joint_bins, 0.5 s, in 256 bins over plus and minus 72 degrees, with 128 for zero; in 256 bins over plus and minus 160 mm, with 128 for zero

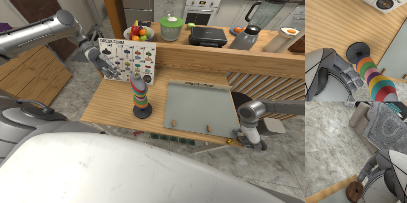R joints 77 66 -123 97 -89 73 2, 398 -441 11, 0 0 -100, -76 -66 0, 30, tips 15 19 122, 17 83 124, 7 47 80, -11 43 71. L joints 21 88 -18 116 137 -81 99, 431 314 300, -35 -93 -10, -7 -8 99, 27, tips 14 -24 135, 25 -68 137, 7 -66 137, -11 -43 72. Torso joints 812. Base. Camera 119 22 655, 49 16 -86, 31 -95 0

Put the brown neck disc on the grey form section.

128 128 128 128 128 128 128 52 129 132 128 129 121 128 128 128 128 128 128 128 128 128 128 128 128 128 128 66 128 128 128 128 128 128 128 128 128 128 128 128 128 128 128 128
